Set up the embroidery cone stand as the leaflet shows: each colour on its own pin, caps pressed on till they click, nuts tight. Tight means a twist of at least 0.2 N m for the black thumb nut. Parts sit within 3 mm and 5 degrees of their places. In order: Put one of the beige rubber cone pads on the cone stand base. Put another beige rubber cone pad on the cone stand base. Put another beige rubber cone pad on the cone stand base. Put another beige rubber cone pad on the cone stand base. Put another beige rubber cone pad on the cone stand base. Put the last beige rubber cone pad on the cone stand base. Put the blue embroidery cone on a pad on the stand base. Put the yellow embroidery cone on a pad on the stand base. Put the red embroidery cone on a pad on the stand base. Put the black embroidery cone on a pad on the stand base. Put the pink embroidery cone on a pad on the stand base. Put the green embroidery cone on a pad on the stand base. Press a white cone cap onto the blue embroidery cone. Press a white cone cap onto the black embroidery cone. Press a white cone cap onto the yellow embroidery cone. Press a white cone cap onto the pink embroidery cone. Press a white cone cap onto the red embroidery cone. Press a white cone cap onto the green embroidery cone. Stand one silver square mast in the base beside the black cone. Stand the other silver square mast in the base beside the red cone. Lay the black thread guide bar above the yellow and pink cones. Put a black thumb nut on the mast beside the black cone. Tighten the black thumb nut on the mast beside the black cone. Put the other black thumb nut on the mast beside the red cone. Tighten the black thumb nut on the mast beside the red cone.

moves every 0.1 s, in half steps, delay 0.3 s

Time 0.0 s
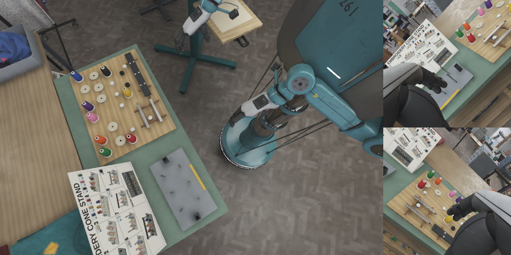C573 R502647377500600500409500458096t515488623i521606624m504606625e553583453 L550663310500600500591500542096t515512623i521394624m504394625e632625279

hold
R495492502500498500500 L506500489
R484478507500494500500 L517500469
R474464511500490500500 L526500440
R467454514500488500500 L535498415
R465448515500488500500 L539500400e552480418
R463444514500488500500 L543502398e555472415
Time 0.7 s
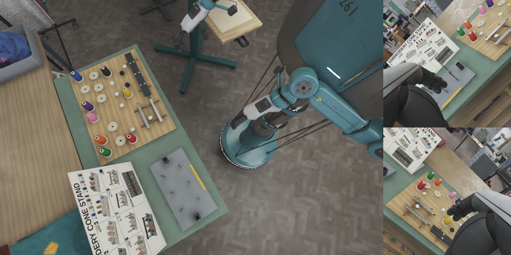C573 R499644378500600500411500455096t515488623i521606624m504606625e552580454 L552663306500600500591500542096t515512623i521394624m504394625e634625277

R463444514500488500500 L543502398e557464416
R465446515500488500500 L545500398e559456420
R465446515500486500500 L545498398e557446421
R466446517500486500500 L545498399e554438424
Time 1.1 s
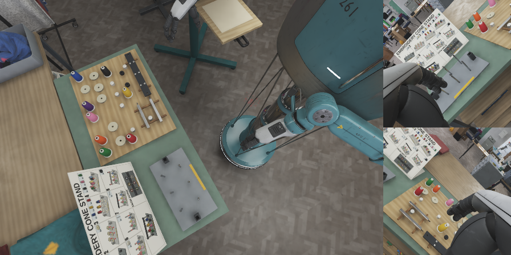C573 R492633381500600500415500447096t515488623i521606624m504606625e547569456 L560663285500600500591500542096t515512623i521394624m504394625e645621261

R464448518500488500500 L545500398e550430426
R462448517500488500500 L542500396e545424428
R461448515500486500500 L543500398e539418435
R463446516500486500500 L544500400e533414442
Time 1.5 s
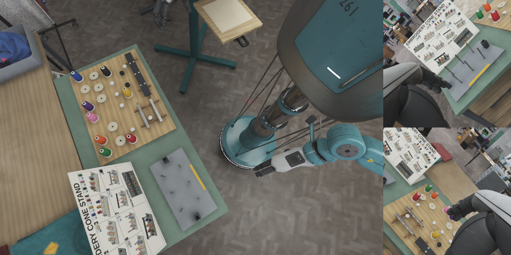C573 R485621385500600500421500439096t515488623i521606624m504606625e545559457 L570663264500600500591500542096t515512623i521394624m504394625e657610244

R467452514500488500500 L539502415
R473462512500492500500 L528502440
R482476508500494500500 L515500465
R493490503
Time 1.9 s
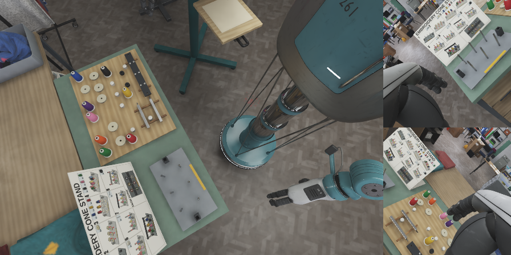C573 R477610388500600500427500432096t515488623i521606624m504606625e544558457 L579663242500600500591500542096t515512623i521394624m504394625e666593230

L501500497
hold
hold
R500500500 B501498503
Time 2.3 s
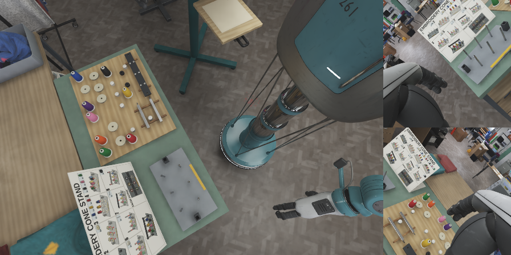C573 R474606389500600500430500429096t515488623i521606624m504606625e543560456 L581663236500600500591500542096t515512623i521394624m504394625e668585225

B504492512
B509484524
B514477536
L495500502 B518470547
B521464557
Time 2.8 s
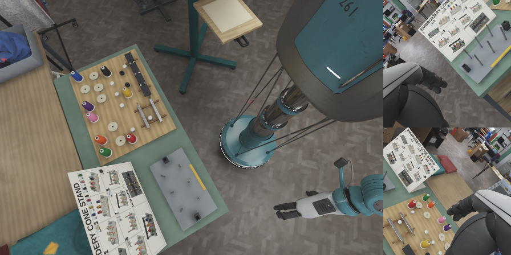C573 R472605388500600500431500428096t515488623i521606624m504606625e540560455 L582663236500600500590500544096t515512623i521394624m504394625e668585227

B525459564
B527456570
B529454574
B530453577
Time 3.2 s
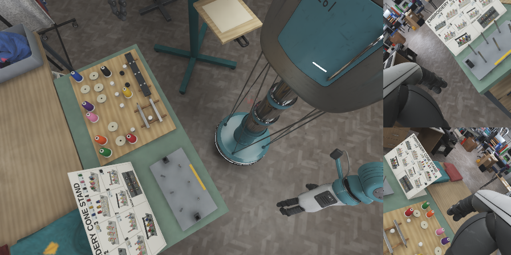C573 R458606379500600500439500421096t515488623i521606624m504606625e513560452 L584663240500600500585500553096t515512623i521394624m504394625e671585243

B530452577
B529453575
B528456570
B525460565
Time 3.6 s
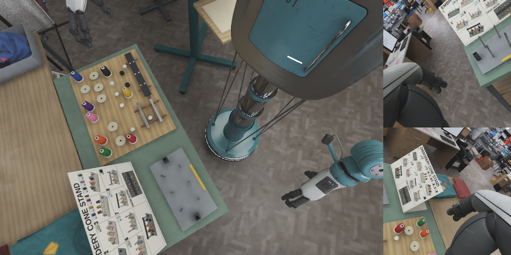C573 R430606352500600500460500408096t515488623i521606624m504606625e470560439 L587663249500600500569500572096t515512623i521394624m504394625e671585270

B522464558
B518469549
B514476538
B510483527
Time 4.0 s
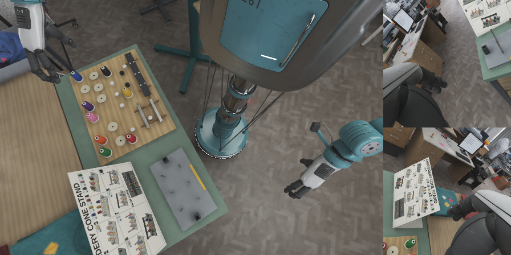C573 R414606328500600500479500402096t515488623i521606624m504606625e433560417 L587663256500600500554500584096t515512623i521394624m504394625e665585296

B505490515
hold
hold
hold
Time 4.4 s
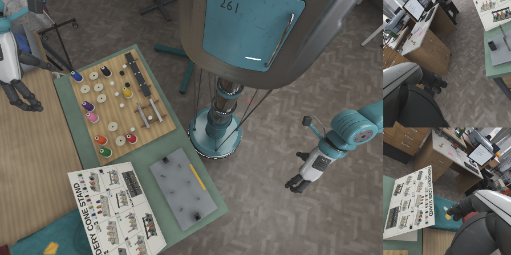C573 R404606307500600500493500400096t515488623i521606624m504606625e414560402 L586663261500600500541500591096t515512623i521394624m504394625e659585309

hold
hold
hold
R500504500 L500504500
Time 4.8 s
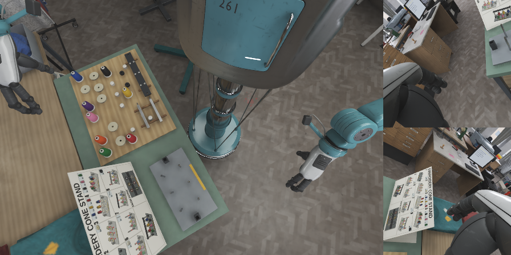C573 R405605306500600500494500400096t515488623i521606624m504606625e413560401 L587663262500600500540500592096t515512623i521394624m504394625e659585310

R503510501e500510500 L503510501e500514504
R502518499e500520500 L500520500e500526509
R500528500e500530500 L498526501e500536509
R497534499e500534500 L500534500e500540509
